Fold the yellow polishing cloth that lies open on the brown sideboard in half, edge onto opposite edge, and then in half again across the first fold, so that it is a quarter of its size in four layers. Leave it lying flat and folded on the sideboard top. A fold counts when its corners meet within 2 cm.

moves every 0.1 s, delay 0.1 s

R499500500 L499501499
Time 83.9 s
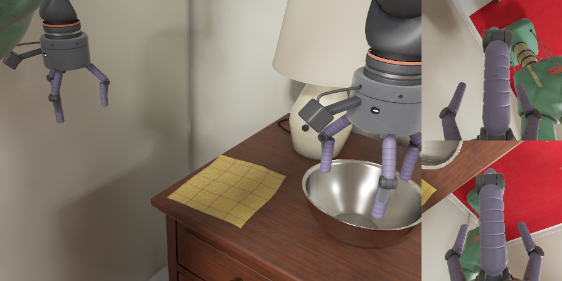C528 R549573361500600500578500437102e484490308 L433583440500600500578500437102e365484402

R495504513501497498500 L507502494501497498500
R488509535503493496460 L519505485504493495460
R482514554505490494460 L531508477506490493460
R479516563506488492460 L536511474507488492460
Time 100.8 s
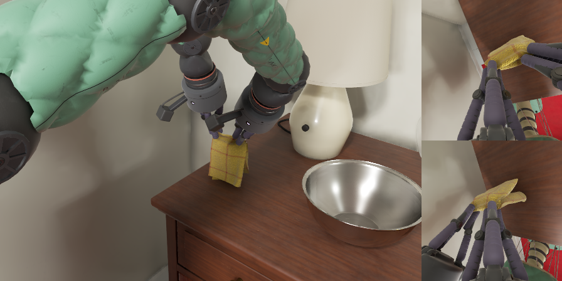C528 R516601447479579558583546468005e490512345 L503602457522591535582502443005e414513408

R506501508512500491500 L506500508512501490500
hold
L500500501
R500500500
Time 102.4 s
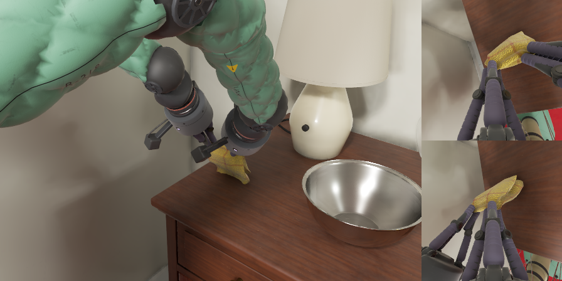C528 R510606439488570570588541474005e487508335 L497607448533581548582501443005e406509402

R476522468496500502500 L476522469496500503500
R478527471495500504500 L479527471495500504500
R481533475494500504500 L482533475494500504500
R484536479494500504500 L484535478494500504500
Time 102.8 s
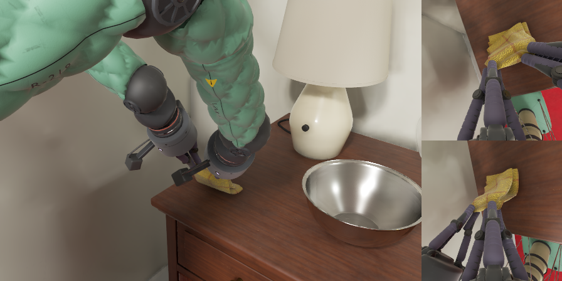C528 R503614428486573567586542472005e486508331 L490615437529585544582501443005e405509400

R487533483494500504500 L486533483495500504500
R490528487495500503511 L489528487496500503510
R493518491497500502500 L493519491497500502500
R495509495 L496509495
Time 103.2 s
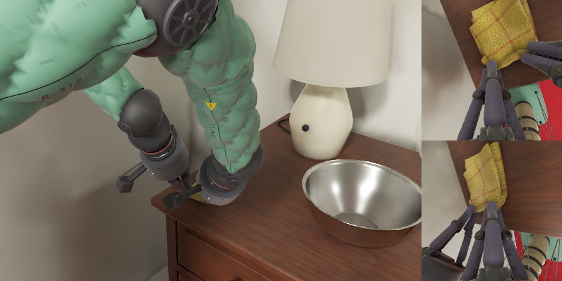C528 R499624423483576562585544469008e488512332 L486625432526588539582501443006e407513401

R497502497 L497502497
R497499497 L496500496
R496496496 L495496495
R495490495499500500500 L495491495500501501500
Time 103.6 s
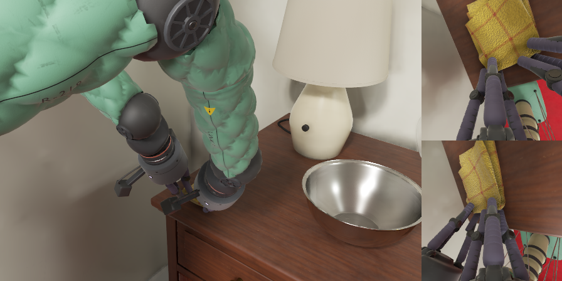C528 R499624422483577562584544469016e488512332 L485625431526589539582501443015e406512400

R495482493495501499500 L494482496498506503500
R496474491491502499540 L493476499497512507540
R498470489488503498540 L491473503496517509540
R499469488487504498540 L489474508495518511540
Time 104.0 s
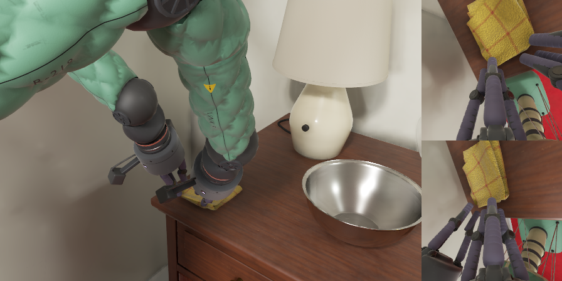C528 R498616419485582556584540464016e486503330 L483618431524591533575504434015e403506401

R502469486486504498540 L487477513495519511540
R503469485486504498540 L486480516495519511540
R505470483486504497540 L485484520495519510540
R505471482486504497540 L484486521495519510540
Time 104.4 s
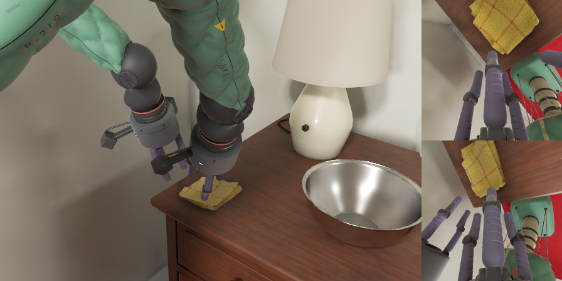C528 R499605414490590543583531455056e481494327 L479610436519596523557508419054e399501405

R506472480485504497540 L484489523495519510540
R507474481486504498540 L485490522496519510540
R505481486490503498540 L489495516497513507540
L494498508499507504538
